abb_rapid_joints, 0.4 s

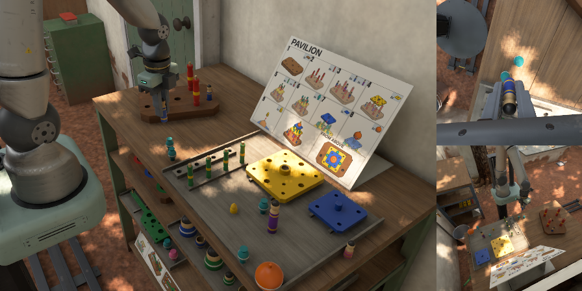R joints -17 7 -5 135 0 38 -101, 367 72 1012, 0 -1 -100, 91 40 0, 16. Torso joints 572. Base. Camera -2 -743 1533, 46 67 -59, 83 -56 0
MoveAbsJ [-17.3,7.0,-4.6,134.9,0.0,38.3,-101.2], vmax, fine, tool0;
g_MoveTo 16.3;
Set_torso [572.3];
Set_base [0.0,0.0,0.0];

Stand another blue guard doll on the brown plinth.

MoveAbsJ [-26.0,10.9,-1.7,129.1,0.3,39.9,-104.8], vmax, fine, tool0;
g_MoveTo 12.2;
Set_base [0.0,-0.2,0.0];
